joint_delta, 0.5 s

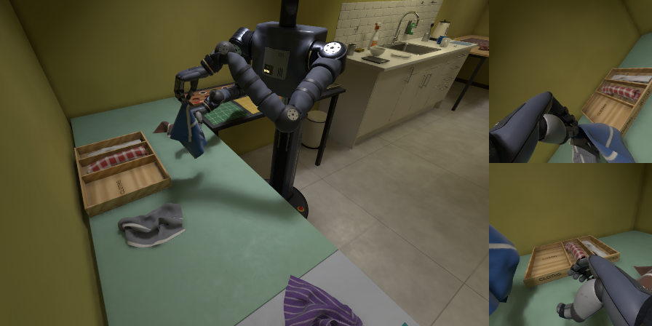R joints -28 19 -3 134 -18 -49 90, 428 -255 146, 63 36 -69, 61 -78 15, 56, tips 15 11 125, 21 82 125, 4 82 125, -12 83 121, -27 85 109. L joints 63 2 -53 104 26 -87 30, 539 -123 376, 31 -11 -94, -73 61 -31, 0, tips 14 -37 126, 20 -50 125, 4 -47 125, -13 -47 121, -28 -48 109. Torso joints 785. Base. Camera 1059 566 732, -63 -48 -61, -62 78 2

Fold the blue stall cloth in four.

R500500500501500499500501t500500500i500500500m500500500r500500500l500499500 L521494500496510492508500t504471488i499515493m501506497l500500500 B500500500
